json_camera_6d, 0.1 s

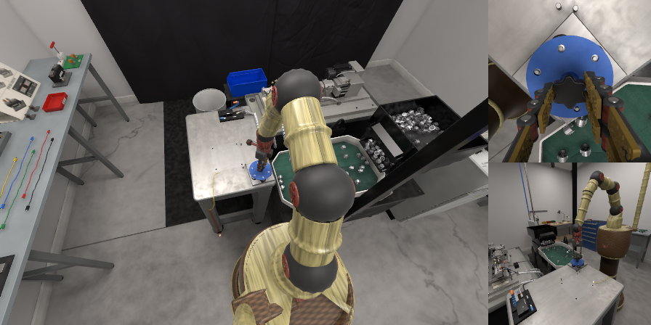R 95 18 1105, 0 53 85, 43 -77 47, 38. Base. Camera 1039, 0 -53 -85
{"arm": {"position": [0.095, 0.018, 1.105], "rotation": [-0.901, -0.370, 0.226, 0.434, -0.766, 0.475], "gripper": 0.038}, "base": [0.000, 0.000, 0.000]}

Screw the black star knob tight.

{"arm": {"position": [0.096, 0.017, 1.104], "rotation": [-0.893, -0.383, 0.235, 0.449, -0.759, 0.471], "gripper": 0.056}, "base": [0.000, 0.000, 0.000]}
